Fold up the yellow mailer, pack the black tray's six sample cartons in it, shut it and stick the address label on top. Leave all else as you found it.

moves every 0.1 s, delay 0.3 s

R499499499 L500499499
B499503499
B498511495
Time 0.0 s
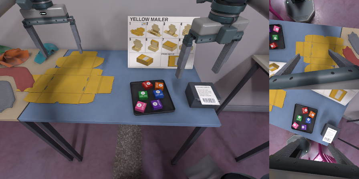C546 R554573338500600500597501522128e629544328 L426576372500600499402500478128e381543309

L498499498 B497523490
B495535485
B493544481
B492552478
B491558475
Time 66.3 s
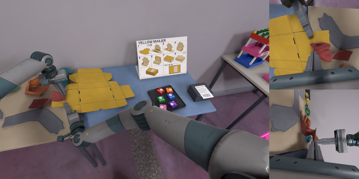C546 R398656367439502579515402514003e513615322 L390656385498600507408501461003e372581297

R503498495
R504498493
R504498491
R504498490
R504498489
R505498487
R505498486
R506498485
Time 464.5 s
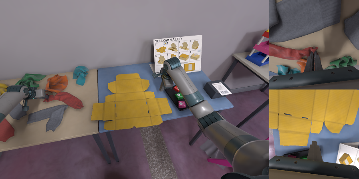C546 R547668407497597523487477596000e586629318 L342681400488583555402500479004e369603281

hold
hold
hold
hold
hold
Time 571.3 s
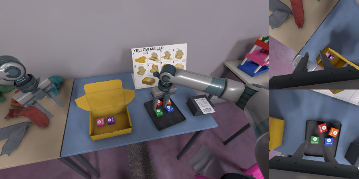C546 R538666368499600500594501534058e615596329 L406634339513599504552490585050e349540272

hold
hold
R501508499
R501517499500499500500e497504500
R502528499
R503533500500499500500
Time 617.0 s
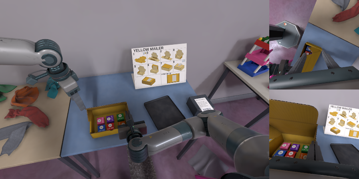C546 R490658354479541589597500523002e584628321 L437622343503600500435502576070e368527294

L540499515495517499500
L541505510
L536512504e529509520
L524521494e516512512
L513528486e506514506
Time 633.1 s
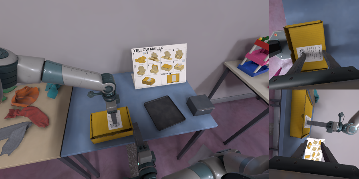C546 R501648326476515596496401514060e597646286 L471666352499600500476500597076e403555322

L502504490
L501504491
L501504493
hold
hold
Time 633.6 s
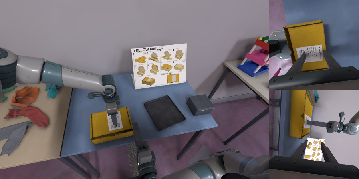C546 R501648326477515596496401514060e597646286 L471666350499600501476499597077e403555322

L501496495e502496501
L501487495e500491500
L498471496e495481498
L493459496499500500508e487472494
L481458494
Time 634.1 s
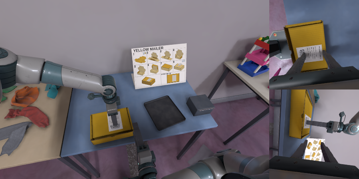C546 R501648326476515596496401514060e597646285 L472666349499600500476499597076e404553322

L469464490
L453470488
L440475485e448479469
L433477482500500500500
L433478480
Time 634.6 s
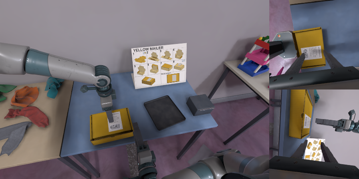C546 R501648326476515596496401514060e597646286 L464650346499600500476500597084e392541316

L436479481
L441481483e455489458
L454485487e468491467
L469489491
L484494494
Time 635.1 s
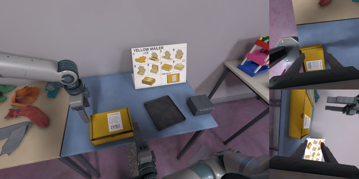C546 R501648326476515596496401514060e598646286 L436640339500600500476500597084e368535297

hold
hold
hold
hold
hold
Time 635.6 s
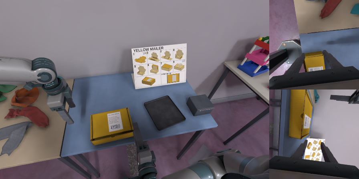C546 R501648326476515596496401514060e598646286 L425637336499600500476500597084e362533290

hold
L501499500
hold
hold
L501499499
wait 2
L494502501500498500521
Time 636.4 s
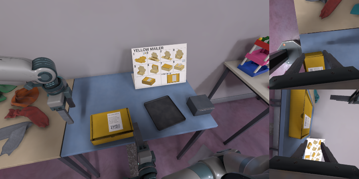C546 R501648326477515596496401514060e598646286 L425637336499600500476500597084e363533291

L485506504500496500500
L469513509500492500500
L457519512500489500500
L446524516500486500500e484516484
L442525517500485500500e487517487
L442524518501485501500e487518486
L443524517501485501500e486528485
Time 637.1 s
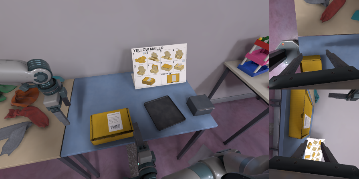C546 R501648326476515596496401514060e597646286 L416641339499600499468501595105e359536287

L443523517501485501500
L442524516500485501500
L442525517501485501500
L442525517501485501500
L442524518501485500500
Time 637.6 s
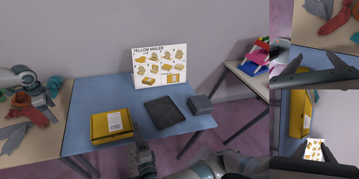C546 R501648326476515596496401514060e598646286 L390652347500600499447501585105e353547280

L442524519501485501500e507522510
L444523519501485501500e510523513
L449521518501486501500e513524517
L459516514501489501500
L471511510501492501500
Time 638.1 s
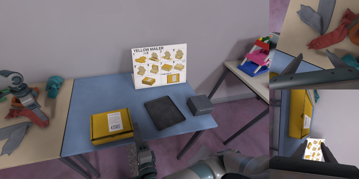C546 R501648326477515596496401514060e598646286 L361665356500600498427501569105e354559282

L485505505
L495501502
hold
hold
hold
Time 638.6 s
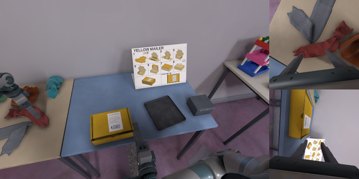C546 R501648326477515596496401514060e598646285 L346671360501600499419501558105e357565285

hold
hold
L502498500
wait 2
L501503499
L500508498
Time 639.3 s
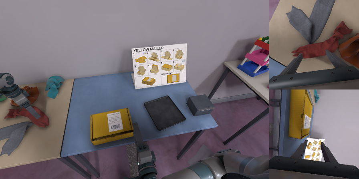C546 R501648326477515596496401514060e598646286 L346672361500600499419500558105e357565285

L500515498
L500519499
L501519499
L501516499
L501512498
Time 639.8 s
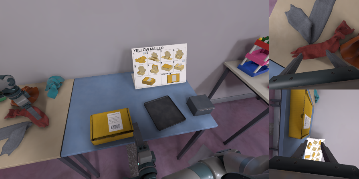C546 R501648326477515596496401514060e598646286 L346676361500600499419501558105e358568286

L500508498
L501505499
L501504499
hold
L501501499
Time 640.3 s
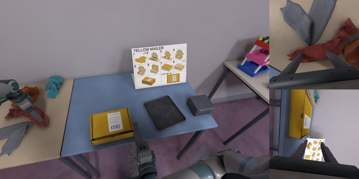C546 R501648326477515596496401514060e598646286 L345682360500600499419501558105e360573287

hold
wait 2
L501500499
L501502499
hold
L502501499
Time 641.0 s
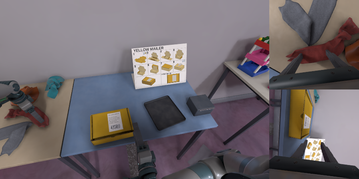C546 R501648326477515596496401514060e598646286 L345683360500600499419500558105e360573287

L504501500
L507501501
L511501503e506499507
L515501503
L516501503
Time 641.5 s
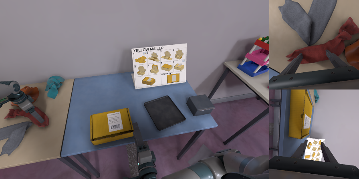C546 R501648326477515596496401514060e598646286 L346684361500600499418500558105e360574288

L516501503
L516501503
L516501503
L513501502
L511501502
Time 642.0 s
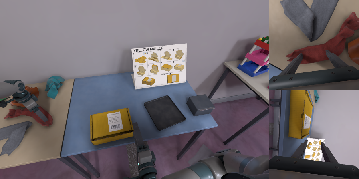C546 R501648326477515596496401514060e598646286 L352684363500600499419500558105e362572290

hold
L505501500
hold
hold
hold
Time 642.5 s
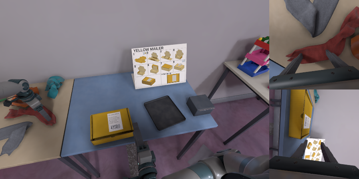C546 R501648326477515596496401514060e598646286 L355684364500600499419500558105e363572291

L502493499
L501484499500500500490
L500474497500501500490
L498468492500503500460e488478490
L492474481500509500460e483480483
L487484470500515500460e479485476
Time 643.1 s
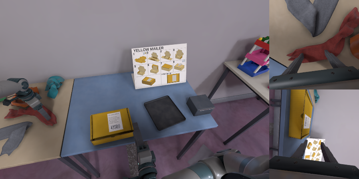C546 R501648326477515596496401514060e598646285 L356681364500600499419500558095e362571290

L481493459500520500484e475490467
L477498452500524500500e473493459
L475498448500526500500e473494455
L475499446499527500500e476494455
L475498445499527500500
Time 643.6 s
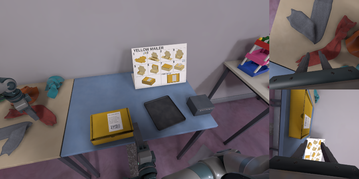C546 R501648326476515596496401514060e598646286 L349673350499600500434500576040e351562276

L476497445499526500500
L477497446500526499500
L479497450500524499500
L483498460500519500500
L488498472500514500500
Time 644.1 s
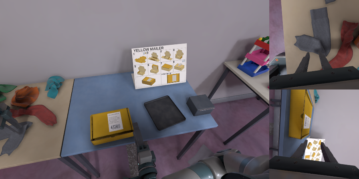C546 R501648326476515596496401514060e598646286 L339673329499600499467500594040e342559259

L494498485
L498498493499503500500
hold
hold
hold
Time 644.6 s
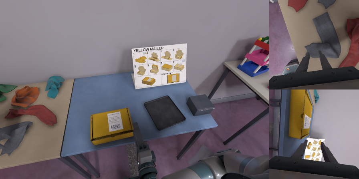C546 R502648326477515596496401514060e598646286 L332672315499600500490500600040e337559243

L501507500
L501515500e503504512
L500521501
L499521501
L500517500
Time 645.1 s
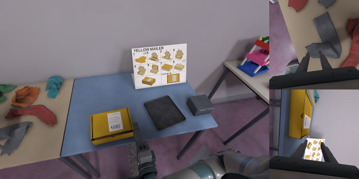C546 R501648326477515596496401514060e598646286 L332675315499600499490501600040e338560244

L501512499
L502508499
L501506500
L501504500
L501503500
